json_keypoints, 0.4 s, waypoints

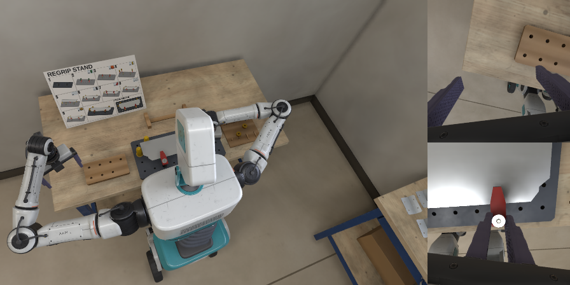R 315 -195 79, 0 0 -100, -25 -97 0, 23. L 354 422 169, 1 0 -100, 35 -94 0, 128. Base. Camera -234 197 1328, 39 -32 -87, -40 -90 15
{"right": {"points": [315.4, -195.1, 198.8, 320.6, -174.7, 78.7, 310.0, -216.0, 78.8]}, "left": {"points": [353.0, 422.5, 288.8, 379.8, 353.0, 169.2, 327.5, 491.3, 168.5]}, "base": [0.0, 0.0, 0.000]}

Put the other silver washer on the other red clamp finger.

{"right": {"points": [315.7, -195.2, 196.0, 320.5, -176.5, 76.0, 310.6, -214.1, 76.1]}, "left": {"points": [353.0, 422.4, 288.9, 379.8, 352.9, 169.2, 327.6, 491.2, 168.5]}}
